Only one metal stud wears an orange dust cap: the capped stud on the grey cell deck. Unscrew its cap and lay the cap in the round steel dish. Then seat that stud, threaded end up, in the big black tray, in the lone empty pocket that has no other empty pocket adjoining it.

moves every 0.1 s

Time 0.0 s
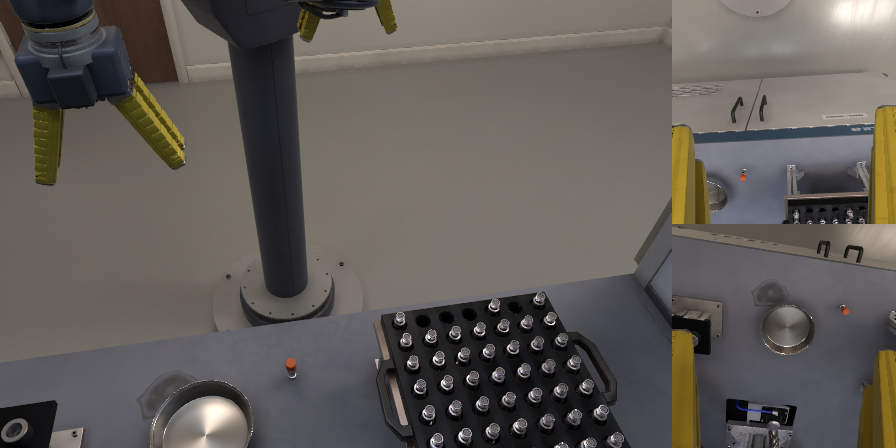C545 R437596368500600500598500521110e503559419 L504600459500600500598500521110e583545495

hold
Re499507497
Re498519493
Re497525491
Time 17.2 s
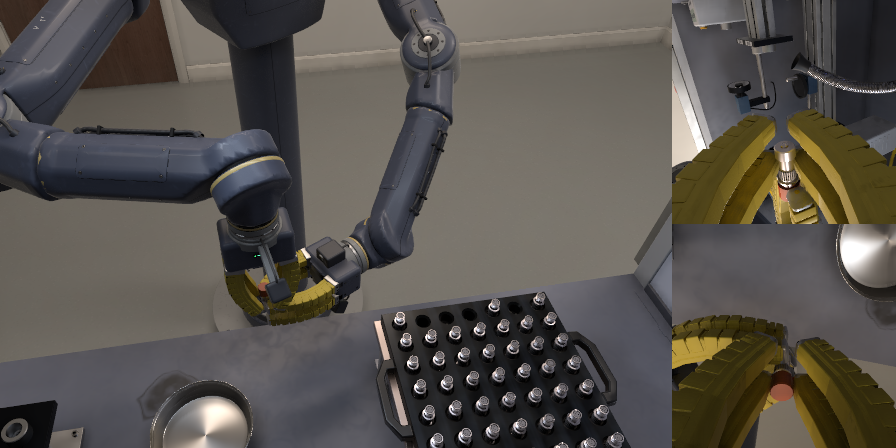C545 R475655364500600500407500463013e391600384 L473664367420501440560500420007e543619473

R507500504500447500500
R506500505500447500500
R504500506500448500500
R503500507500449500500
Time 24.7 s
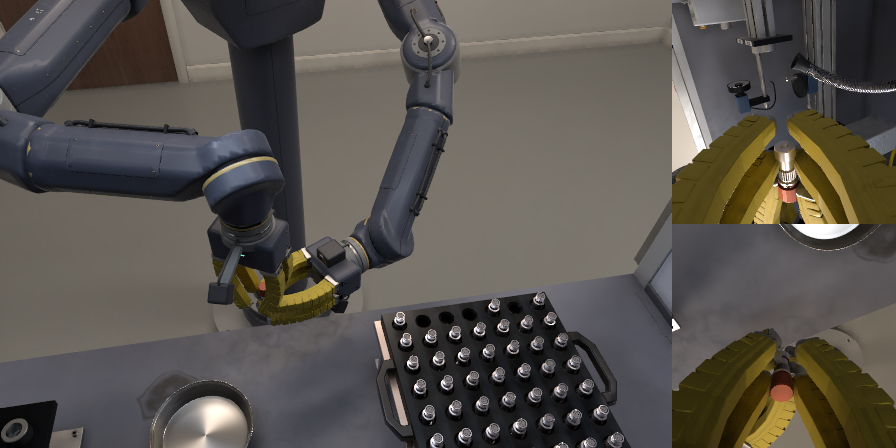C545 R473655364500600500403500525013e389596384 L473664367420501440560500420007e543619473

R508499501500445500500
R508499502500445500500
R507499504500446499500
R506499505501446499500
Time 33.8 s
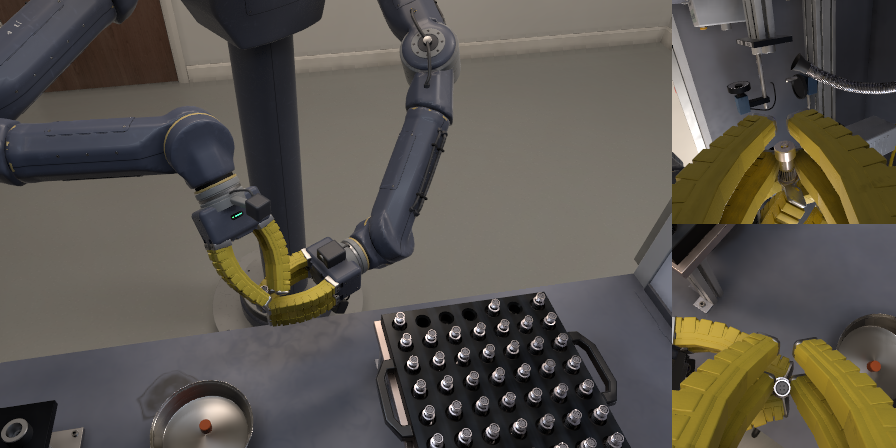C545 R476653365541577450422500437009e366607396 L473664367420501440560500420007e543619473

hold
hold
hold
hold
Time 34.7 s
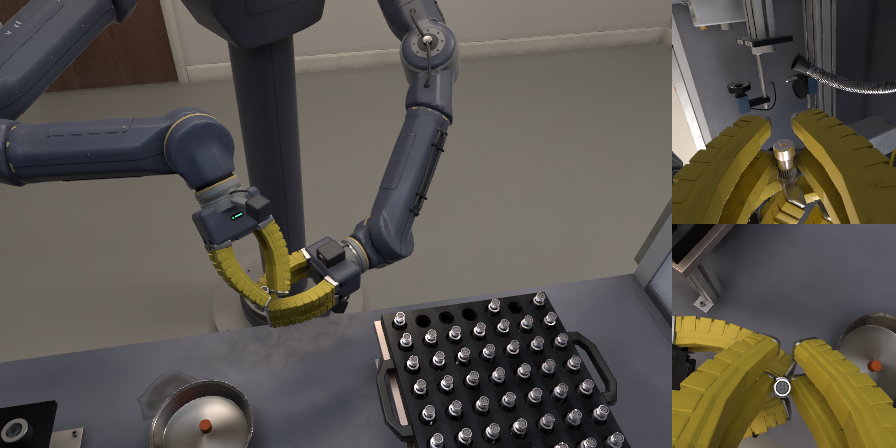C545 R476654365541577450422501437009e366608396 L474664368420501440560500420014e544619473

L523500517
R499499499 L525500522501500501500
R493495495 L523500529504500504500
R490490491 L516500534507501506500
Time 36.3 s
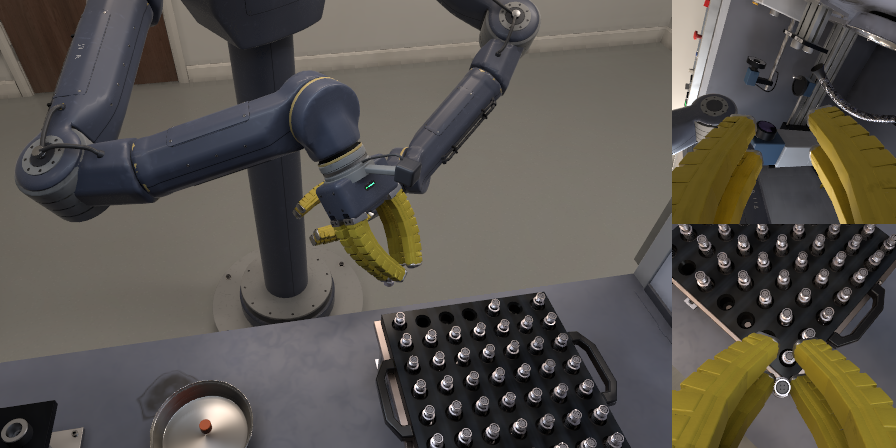C545 R522638364546577457431501427009e414615385 L488664412420501440553548430036e585618502

R552499501499495500500e548506503
R552500500499495500500
R552502499500495499500
R551504500499495499500
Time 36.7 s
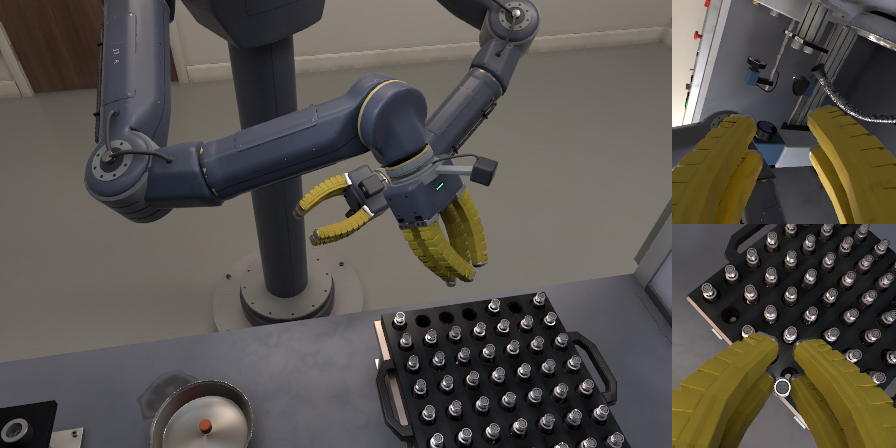C545 R547638364550577460437500422009e435616387 L488664412420501440553548430036e585618501

R549507500499496499500
R546509500499496499500
R536508499499497499500
R525507499499498499500
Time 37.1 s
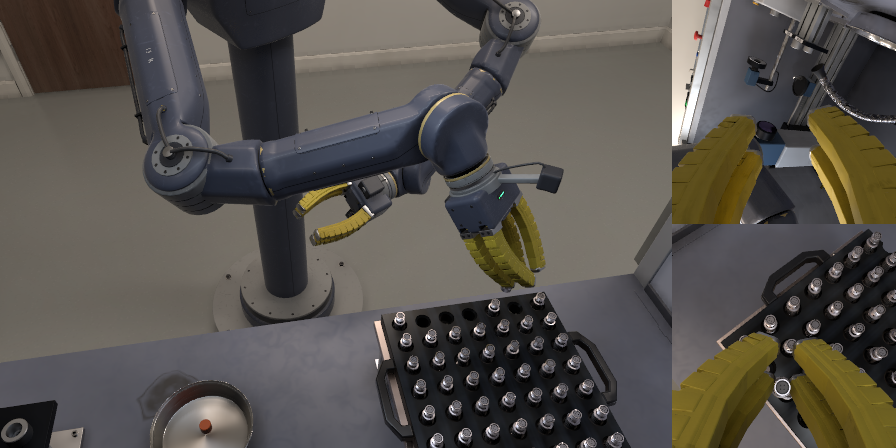C545 R566641364552577463442500419009e451617391 L488664412420501440553548430036e585618501

R513504499
hold
hold
hold
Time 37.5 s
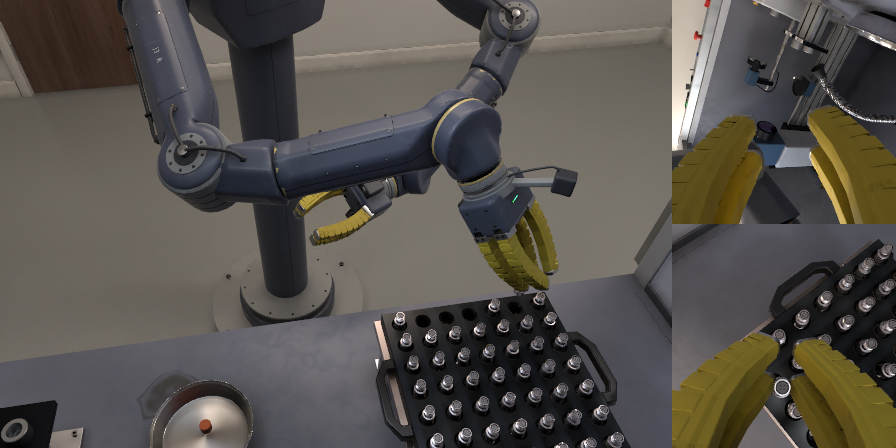C545 R569642364553576463443500418009e454617392 L488664412420501440553548430036e585618501

R501506500
R503511501
R503515501
R501515501
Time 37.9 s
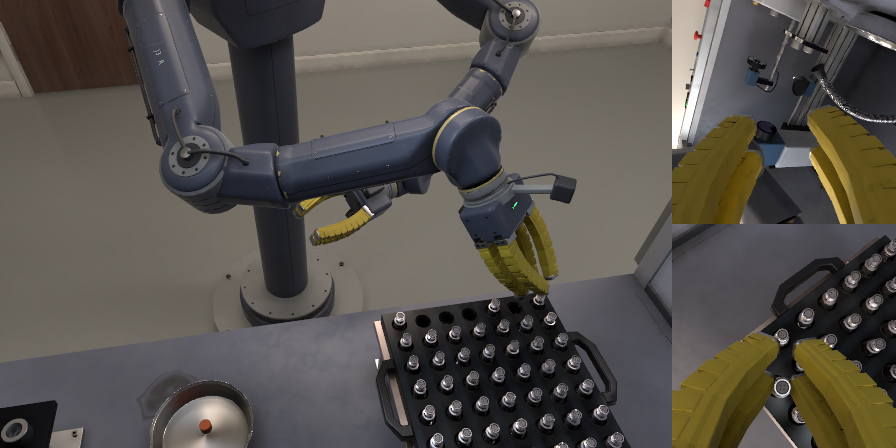C545 R570646364553576463443500418009e455619393 L488664412420501440553548430036e585618501

R500516500
R500516500
R500516500
R500516501
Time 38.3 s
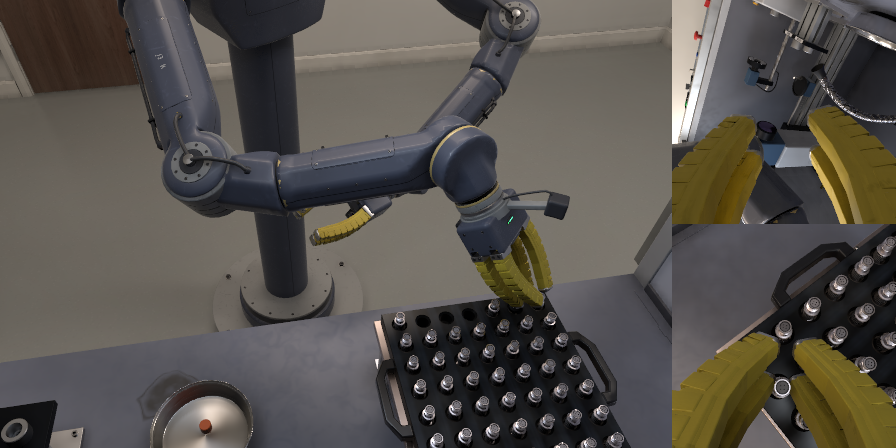C545 R570652364553576463443500418009e454622394 L488664412420501440553548430036e585618501

R500513500
R501510500
R500506500
hold
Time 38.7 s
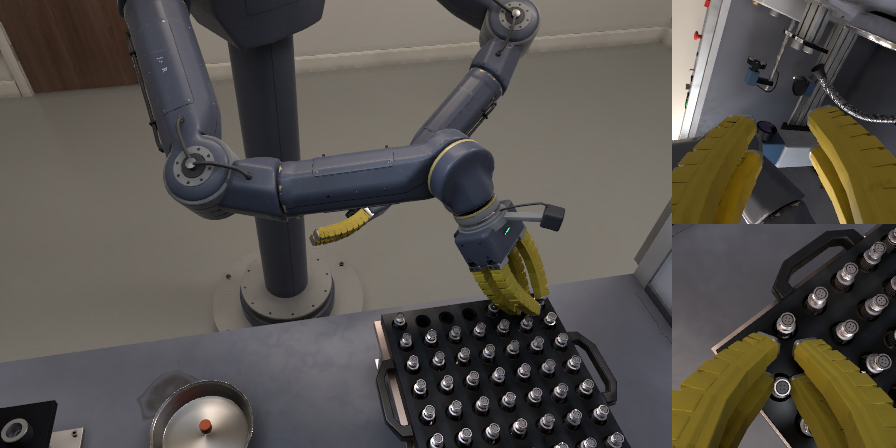C545 R570657364553576463443500418009e454624395 L488664412420501440553548430036e585618501

hold
R500500500
R500500500501499500513
hold
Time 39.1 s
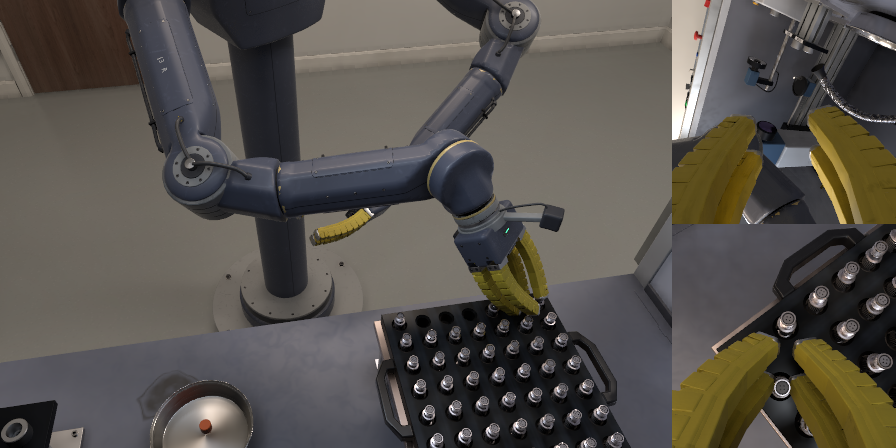C545 R570657365553576463443500418009e454624395 L488664412420501440553548430036e585618501

R500499500500500500500
R500498500
R500496500
R500488500
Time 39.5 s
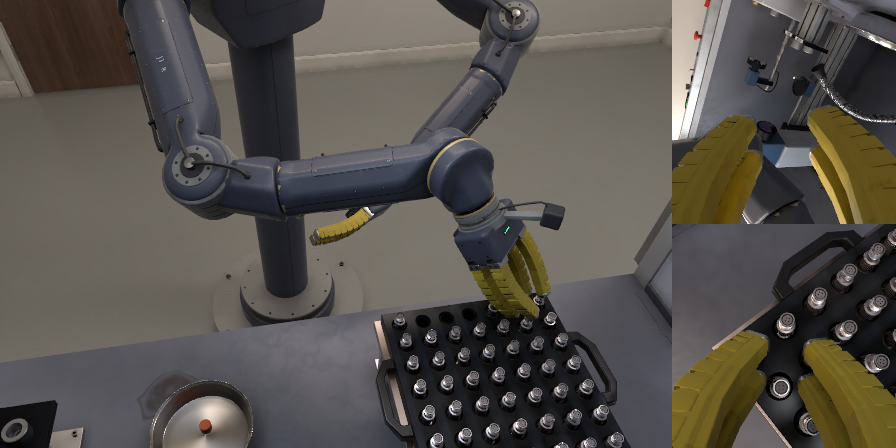C545 R570656364553576463443500418024e454624395 L488664412420501440553548430036e585618501

R499478501
R495468503e498489494
R489462507
R480464513
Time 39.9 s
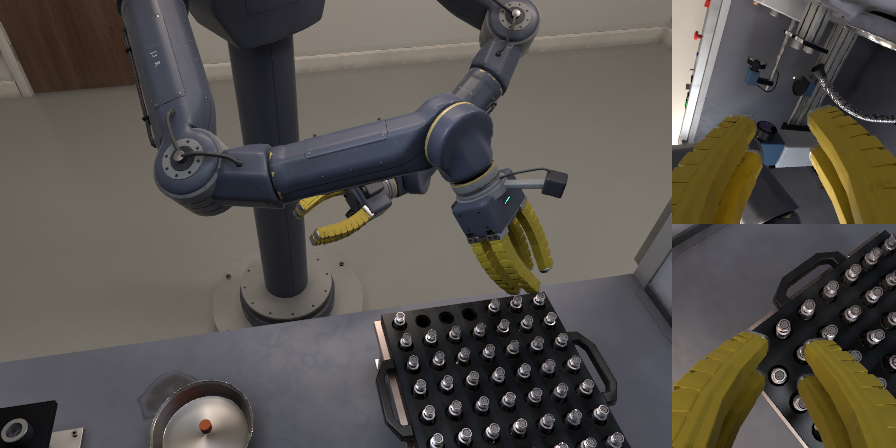C545 R567642367553576463443500418024e453619392 L488664412420501440553548430036e585618501

R475468517
R477475516
R483482513
R491491507
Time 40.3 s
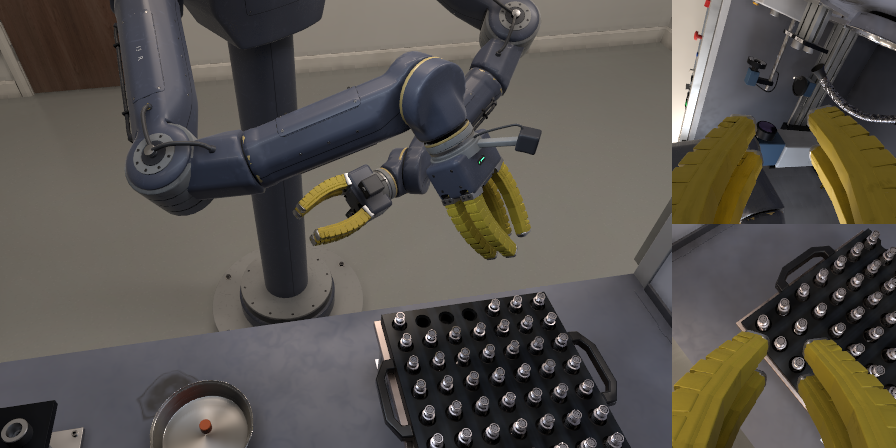C545 R558633373553576463443500418024e445615388 L488664412420501440553548430036e585618501

R497497502
hold
R500500500
hold
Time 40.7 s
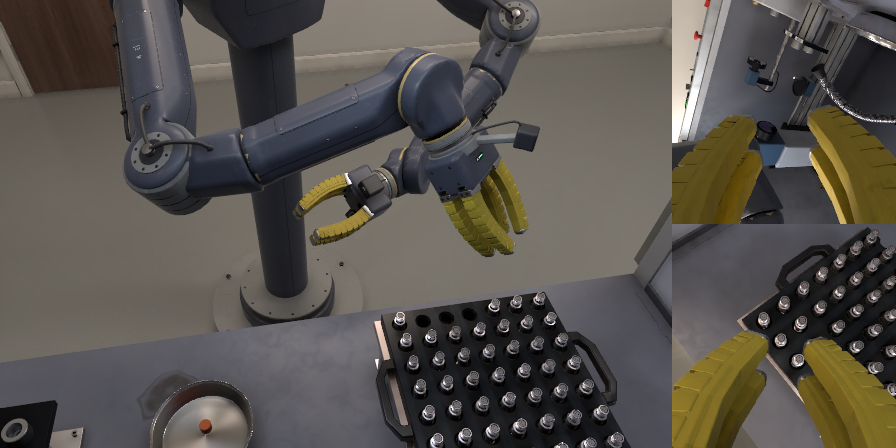C545 R558632373553576463443500418024e445614388 L488664412420501440553548430036e585618501

hold
hold
hold
hold
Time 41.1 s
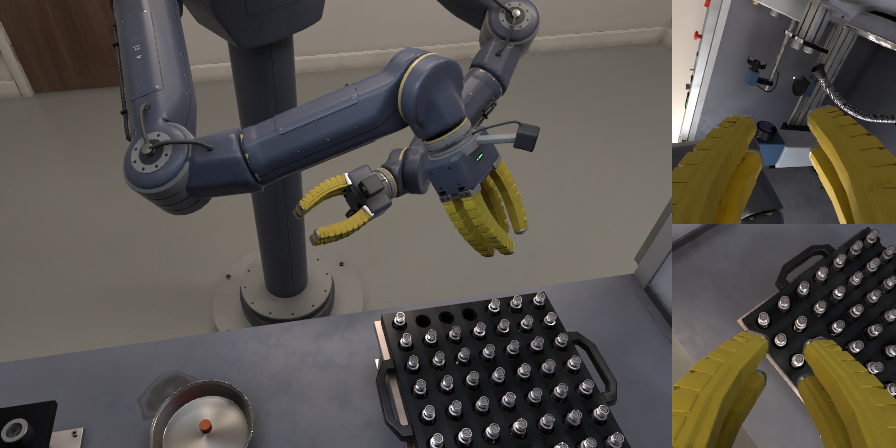C545 R558632373553576463443500418024e445614388 L488664412420501440553548430036e585618501

done
